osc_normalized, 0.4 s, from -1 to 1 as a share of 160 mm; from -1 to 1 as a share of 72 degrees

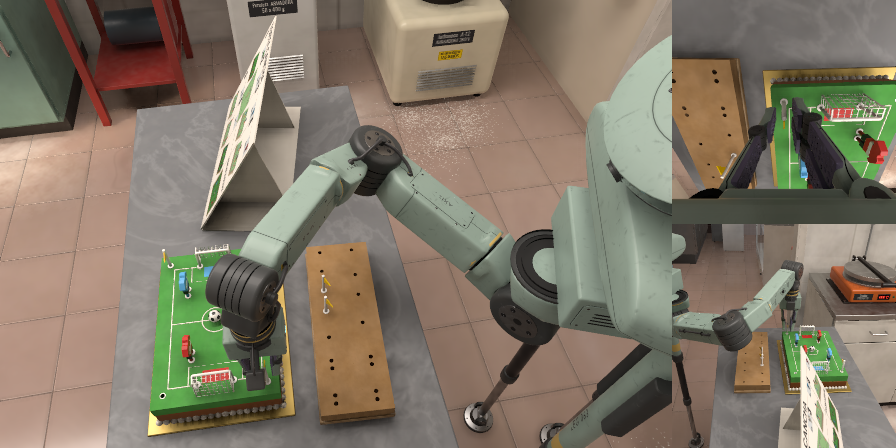R 641 181 112, 0 0 -100, 95 30 0, 20. Base. Camera 461 481 907, 12 -60 -79, -98 -20 0

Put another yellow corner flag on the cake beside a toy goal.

[-0.012, -0.062, 0.269, -0.001, 0.000, 0.021, 0.67, 0.000, 0.000, 0.000]
